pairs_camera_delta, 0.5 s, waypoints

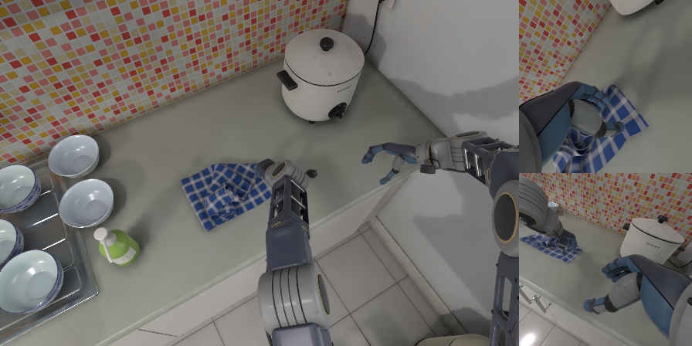R 301 -8 850, -49 64 60, -49 -76 42, 57, tips 13 5 105, 18 74 105, 3 74 105, -10 75 102. L 32 19 991, 0 48 88, 49 76 -42, 40, tips 13 -13 104, 17 -65 105, 3 -66 105, -11 -66 102. Camera 1759, 0 -48 -88

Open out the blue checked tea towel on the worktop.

R: position x=+1 y=+0 z=+0 rotation rx=+0.4 ry=+0.6 rz=-0.2 grip=+1 thumb thumb_x=+0 thumb_y=+0 thumb_z=+0 index index_x=+0 index_y=+0 index_z=+0 middle middle_x=+0 middle_y=+0 middle_z=+0 ring ring_x=+0 ring_y=+0 ring_z=+0 | L: position x=+3 y=+12 z=+16 grip=-1 thumb thumb_x=+0 thumb_y=+0 thumb_z=+0 index index_x=+0 index_y=+0 index_z=+0 middle middle_x=+0 middle_y=-2 middle_z=+0 ring ring_x=+0 ring_y=+0 ring_z=+0
